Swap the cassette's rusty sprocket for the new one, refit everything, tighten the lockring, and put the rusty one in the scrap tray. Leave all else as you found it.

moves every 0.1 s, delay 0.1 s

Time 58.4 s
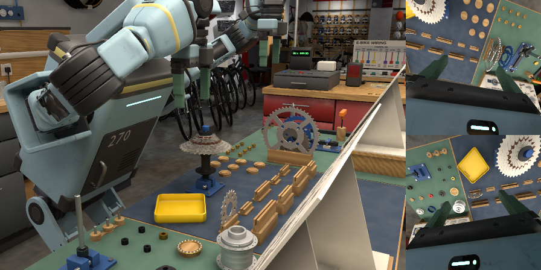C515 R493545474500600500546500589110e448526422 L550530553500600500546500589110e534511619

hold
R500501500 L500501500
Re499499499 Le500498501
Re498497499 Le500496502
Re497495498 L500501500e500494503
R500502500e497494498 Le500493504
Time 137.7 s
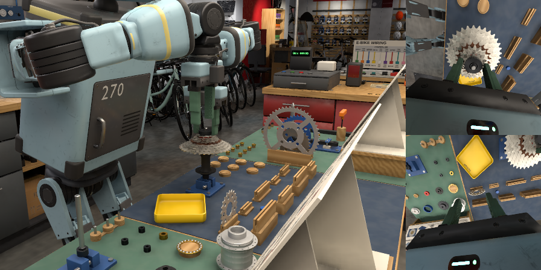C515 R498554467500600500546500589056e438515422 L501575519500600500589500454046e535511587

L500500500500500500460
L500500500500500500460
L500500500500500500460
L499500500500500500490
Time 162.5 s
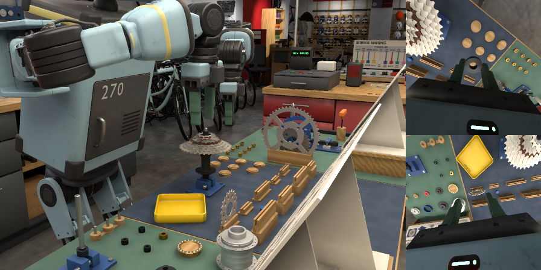C515 R498554467500600500546500589056e438515422 L521577556500600500525500597037e533512632

L507533512500514500500
L505537509500514500500
L505536508500512499500e499514504
L503530505500507499500
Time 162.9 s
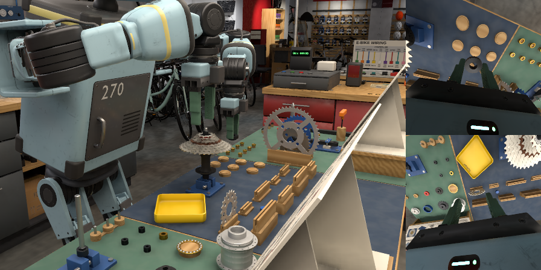C515 R498554467500600500546500589056e438515422 L524593561500600501544500590037e532519635

L501523501
L500520500
L500519500500500500500
L501520500
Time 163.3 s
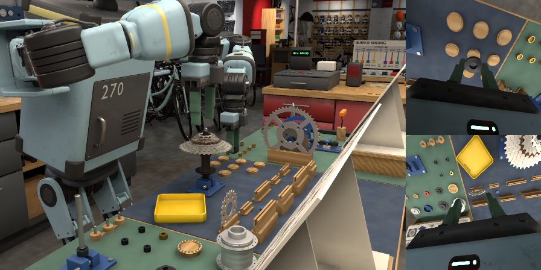C515 R498554467500600500546500589056e438515422 L524603561500600501546499589037e533524634

L501520501
L501520501
L501519500e502506495
L501511500
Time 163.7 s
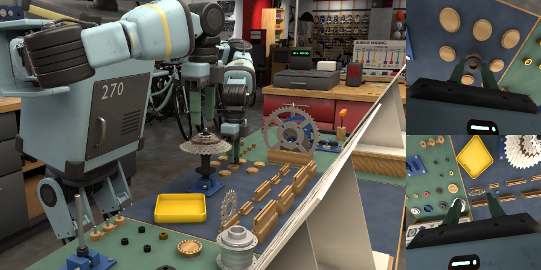C515 R499554467500600500546500589056e438515422 L524612562500600501546500589037e533528632

hold
L501501500
L500501500
hold
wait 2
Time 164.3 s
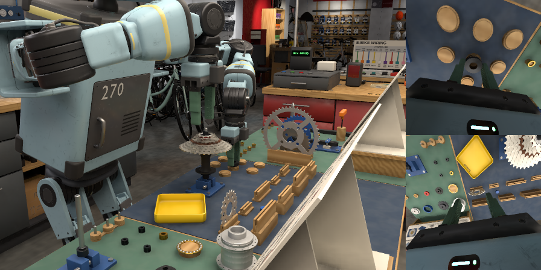C515 R498554467500600500546500589056e438515422 L525612562500600500546500589037e533528632

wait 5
L501502500
L501503500
L500500500
hold
hold
hold
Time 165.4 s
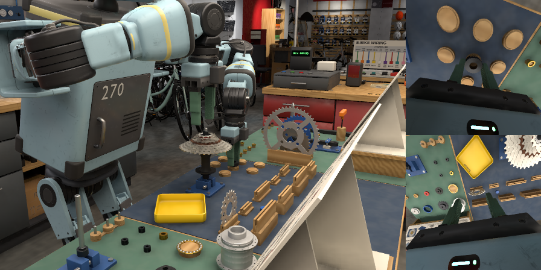C515 R499554467500600500546500589056e438515422 L525612562500600500546500589037e533528632

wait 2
L500500500500500500514
L501500500500500500513
hold
L500500500
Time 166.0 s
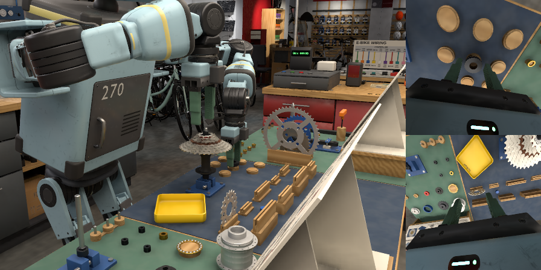C515 R498554467500600500546500589056e438515422 L525612562500600500546500589051e533528632

hold
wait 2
L500496501
L501491501
L500485500
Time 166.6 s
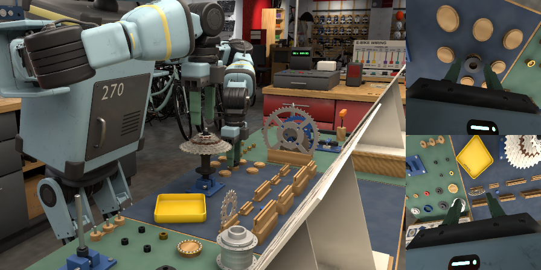C515 R498554467500600500546500589056e438515422 L525611562500600500546500589050e533527633

L498480500500500500506
L499473500
L500471501
L501482500
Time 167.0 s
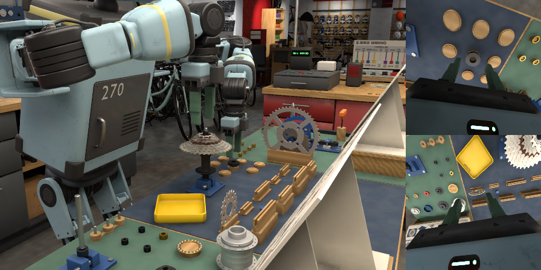C515 R498554467500600500546500589056e438515422 L525603562500600500546500589056e533524635

L500495500
L500500500
hold
hold
hold
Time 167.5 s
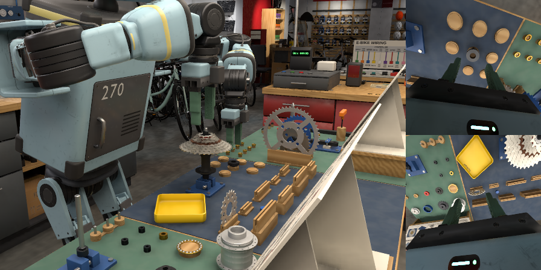C515 R498554467500600500546500589056e438515422 L525598562500600500546500589056e532522636

L499486499500504500505
L499473498500508500504e499484502
L499468497500509500500
L499468496500509501500
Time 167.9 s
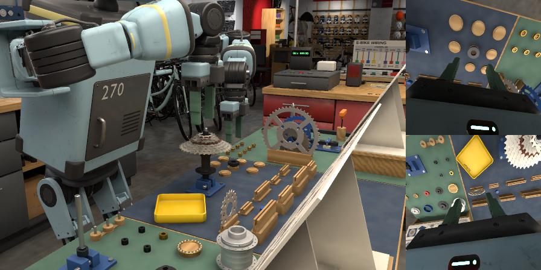C515 R498554467500600500546500589056e438515422 L524590561501600500553500585060e532518636

L498469496500509501500
L497470496500510500504
L493476490500512500500
L490483482500514500503
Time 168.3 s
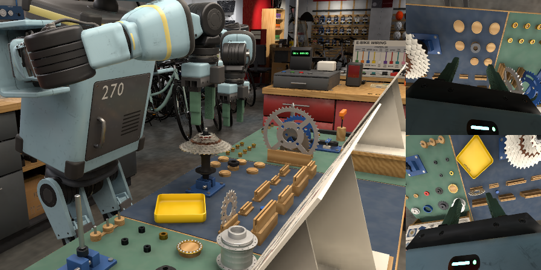C515 R499554467500600500546500589056e438515422 L523576559500600500565500576064e532512636

L489486477501515500500e507488474
L488486477501515500500
L487485477500515500500
L487486477499515500505
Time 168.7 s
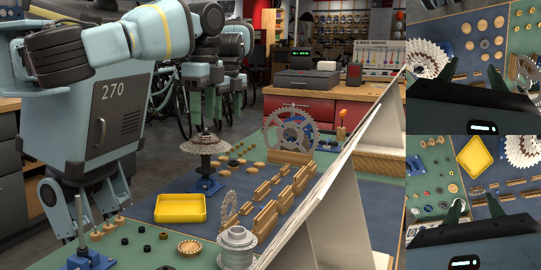C515 R498554467500600500546500589056e438515422 L518570549500600501581499559067e534507626

L486491475500515500500
L486497471500516500503
L485499470500517501500e502496465
L485498470500518500500
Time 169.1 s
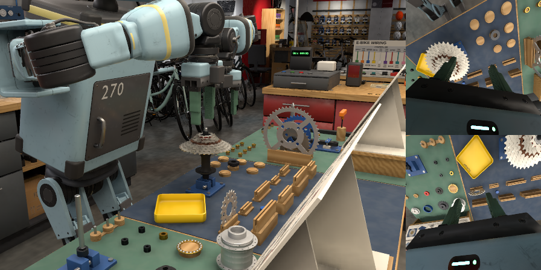C515 R498554467500600500546500589056e438515422 L511566538500600500593500537075e536505612

L485499471500517500500
L486501473499516500504
L488505477499513500500
L491508481500510500500
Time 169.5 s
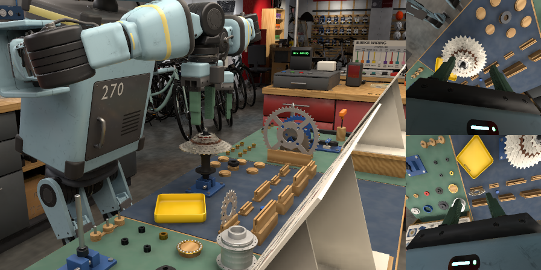C515 R498554467500600500546500589056e438515422 L505566525500600500599500513079e535504597

L492509483500508500500
L493509485500507500500
L495508491e498502490
L497508497499501500504
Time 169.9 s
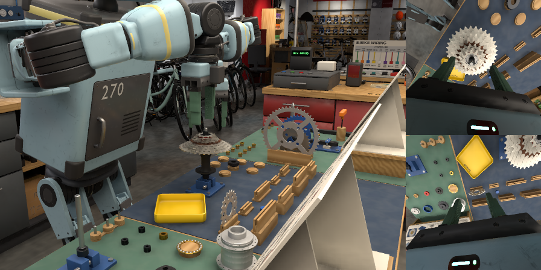C515 R498554467500600500546500589056e438515422 L501570518500600501600500501079e534507588

L499508501
L500509502
L500508501500500500500
L500507500
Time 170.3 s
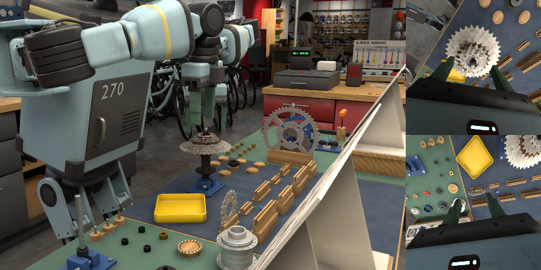C515 R498554467500600500546500589056e438515422 L501574518500600500600500501083e534508587

hold
L500501500500500500503
hold
L500500500500500500494
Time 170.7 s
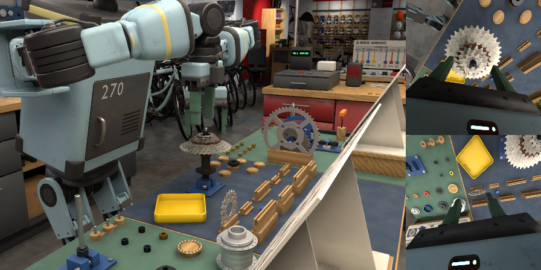C515 R498554467500600500546500589056e438515422 L501575518500600500600500500086e534509587

hold
hold
hold
L500502500
L500503500
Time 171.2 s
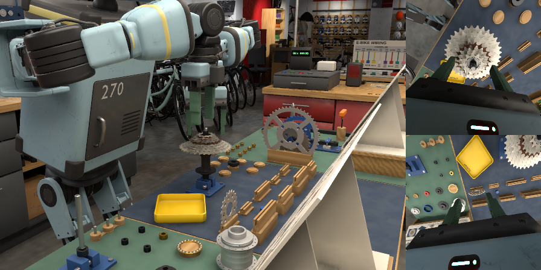C515 R498554467500600500546500589056e438515422 L501576518500600500600500500080e534510587

L499504500
L499503500
L500503500
L500503500
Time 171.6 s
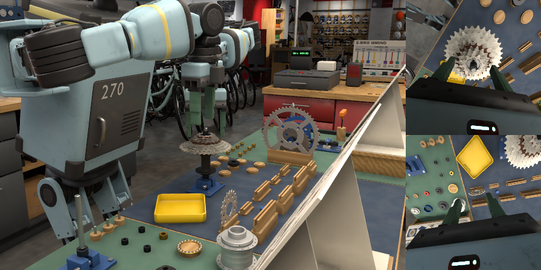C515 R498554467500600500546500589056e438515422 L501577518500600500600500500080e534510587

L499504500
L499504500
L500503500
hold
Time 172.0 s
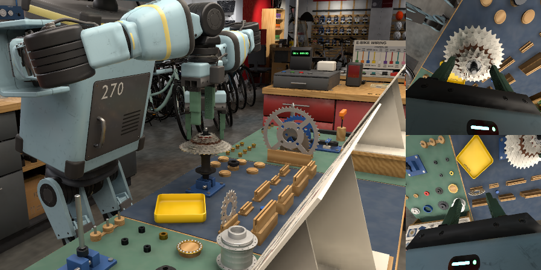C515 R498554467500600500546500589056e438515422 L501579518500600500600500500080e535511587

hold
L500501500
hold
hold
hold
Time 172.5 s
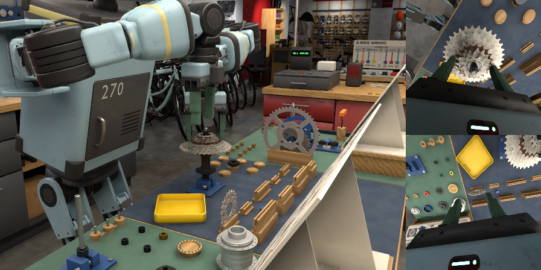C515 R498554467500600500546500589056e438515422 L501579518500600500600500500080e535512587

L500501500
hold
hold
L501500500
L501501500
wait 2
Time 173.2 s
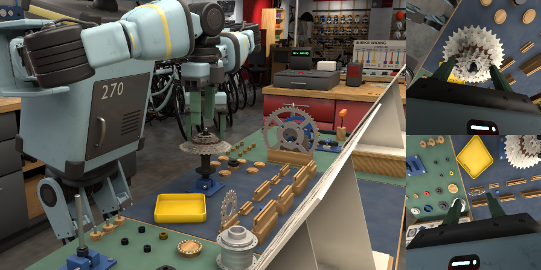C515 R498554467500600500546500589056e438515422 L501580518500600500600500500080e535512587

hold
L500501501
hold
L499501500
L500500500
hold
L500500500
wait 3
L499500500500500500460
L499500499500500500460
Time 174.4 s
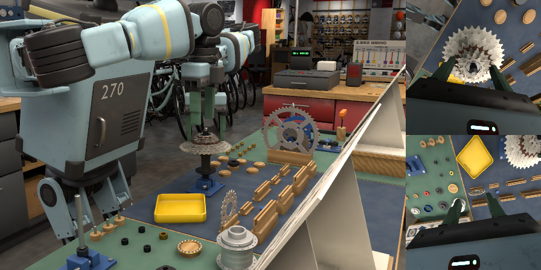C515 R498554467500600500546500589056e438515422 L501580518500600500600500501080e535512587

L500500499500500500460
L500500499500500500490
L499500499500500500490
L499500500500500500490
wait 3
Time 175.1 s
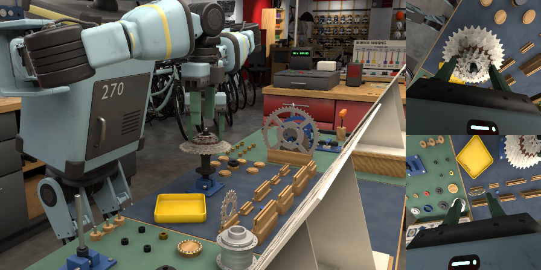C515 R499554467500600500546500589056e438515422 L501580518500600500600500501074e535512586

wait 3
L500500499
L500499499
hold
L500498499
L499497500
L499497500
L500498500
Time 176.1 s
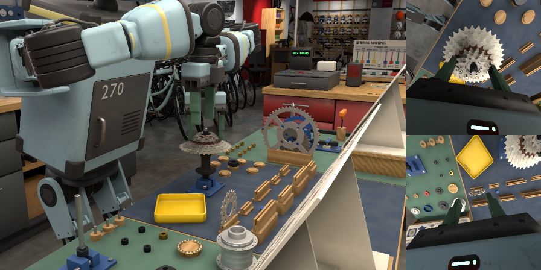C515 R499554467500600500546500589056e438515422 L501579518500600500600500501074e535512586

L500498500
L500497500
L500497500
L500498500
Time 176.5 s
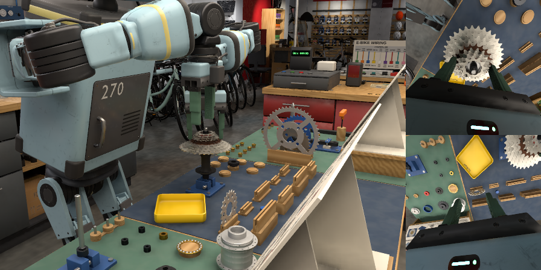C515 R498554467500600500546500589056e438515422 L501578518500600500600500501074e535511587

L499498500
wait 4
L499499499
L500498499
L500497499
